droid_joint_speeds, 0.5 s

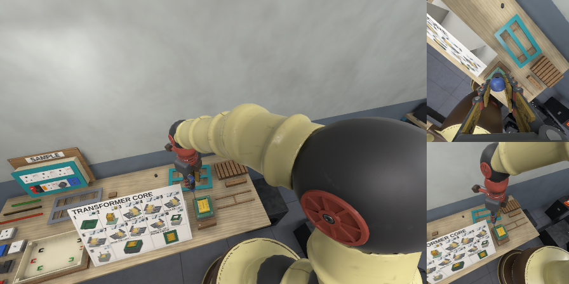R joints -25 -10 28 111 0 50 158, 414 179 1044, 1 0 -100, 73 -68 0, 31. Torso joints 198. Base. Camera 50 175 1687, 64 -15 -75, -22 -97 0

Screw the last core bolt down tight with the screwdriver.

[0.01, 0.00, -0.02, -0.02, 0.01, 0.05, -0.04, 0.81, 0.000, 0.000, 0.000, 0.000]
